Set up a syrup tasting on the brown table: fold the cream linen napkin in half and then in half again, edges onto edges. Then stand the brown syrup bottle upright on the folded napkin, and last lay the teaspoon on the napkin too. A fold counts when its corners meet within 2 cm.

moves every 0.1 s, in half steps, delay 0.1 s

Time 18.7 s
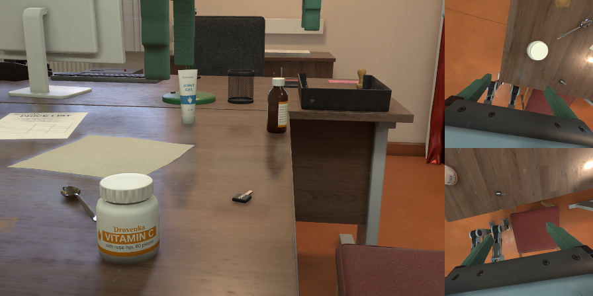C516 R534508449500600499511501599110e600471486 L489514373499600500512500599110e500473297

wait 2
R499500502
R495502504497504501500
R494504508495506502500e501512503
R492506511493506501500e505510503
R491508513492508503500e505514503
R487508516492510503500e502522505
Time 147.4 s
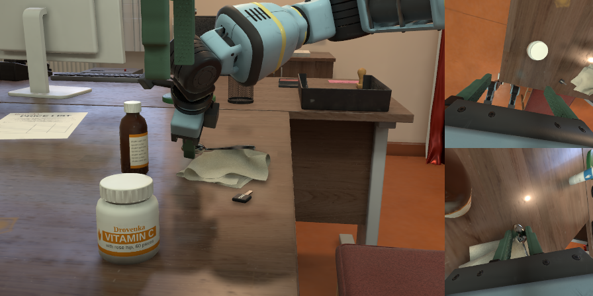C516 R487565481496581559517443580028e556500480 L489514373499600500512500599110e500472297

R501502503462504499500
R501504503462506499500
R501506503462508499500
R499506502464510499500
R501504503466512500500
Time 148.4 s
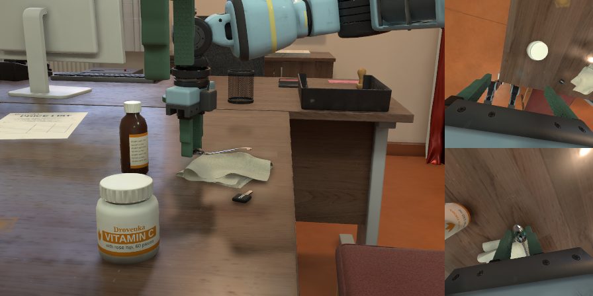C516 R487568482500600502542498591028e563500483 L489514373499600500512500599110e500472297

R497518501
R500512500
R500504500
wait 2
R500502500500500500490
R500504500500500500510
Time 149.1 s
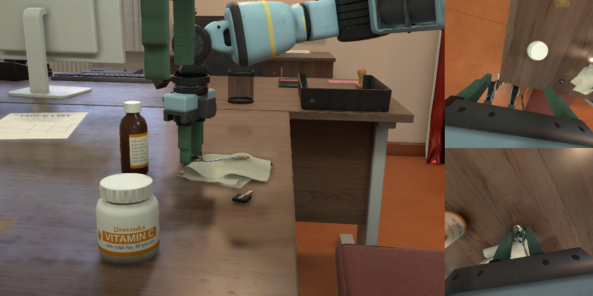C516 R487571482500600500548500588028e563501483 L489514373499600500512500599110e500472297

R500504500
hold
hold
R500498500
R503478499
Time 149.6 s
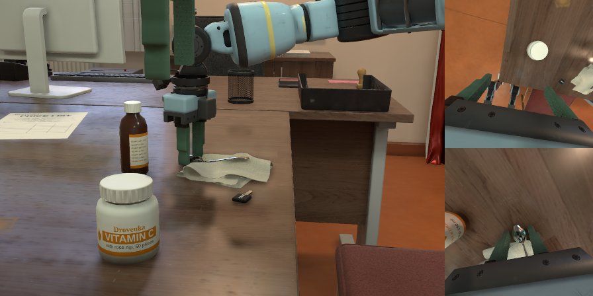C516 R487572482500600500548500588038e562501483 L489514373499600500512500599110e500472297

R509454496500498500500
R530444482500490500503
R552450466500478500500e553478519
R567458454500468500500e564476520
R576466445500466500500
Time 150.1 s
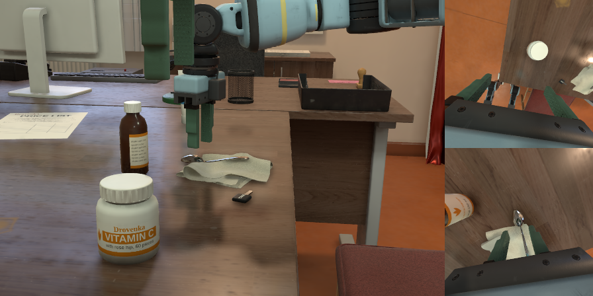C516 R493561478499600500540500592041e569498486 L489514373499600500512500599110e500472297

R575480442501470498500
R571492442501478498500
R570498439498482499500
R564500443498482499500
R539502464
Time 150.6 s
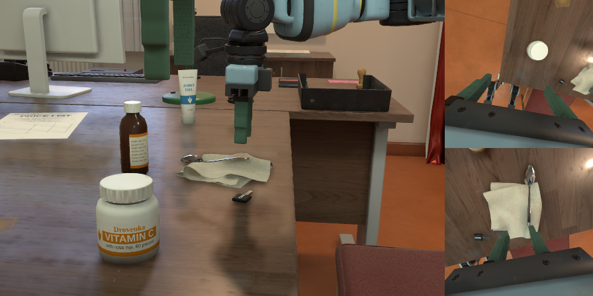C516 R512556463499600501516500599041e585495489 L489514373499600500512500599110e500472297

R513502489
hold
hold
R507532499500510500496
R513562500503518499495
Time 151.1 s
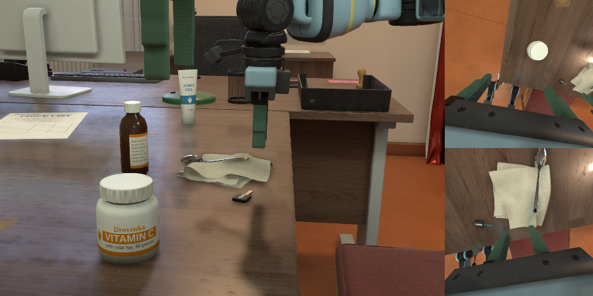C516 R517556458499600500512500599041e588495489 L489514373499600500512500599110e500472297

R511564501503516499500
R504550500500508500500
R502536501
R500526500
R500514500
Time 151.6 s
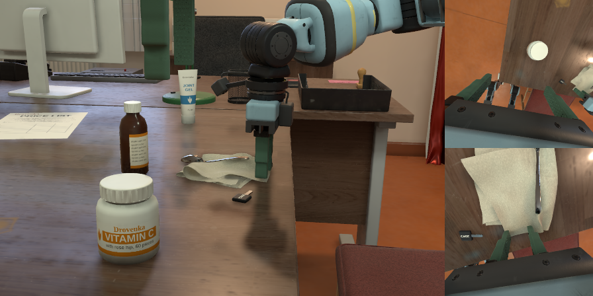C516 R519570458500600501522499598036e588497489 L489514373499600500512500599110e500472297

hold
hold
hold
R501506503500500500495
R500506504500500500490
R502506505
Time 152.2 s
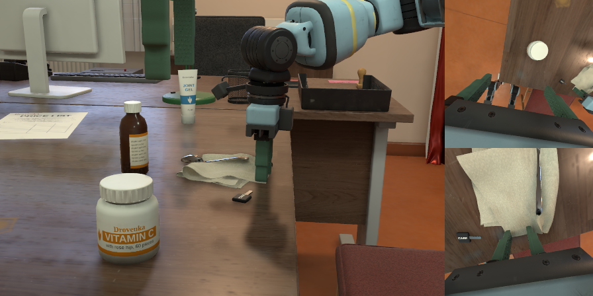C516 R519571459499600501522499597026e588497489 L489514373499600500512500599110e500472297

R502506505501500498493
R503506508
R503506508500500500492
R504506509
R504506509498500499494
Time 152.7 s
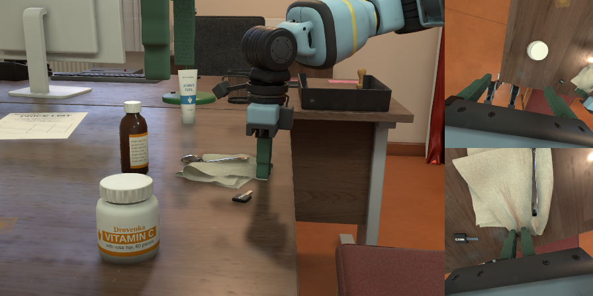C516 R520571460499600501522499597011e589497489 L489514373499600500512500599110e500472297

R503506511499500497494
R503506511
hold
R503506506
R504504505
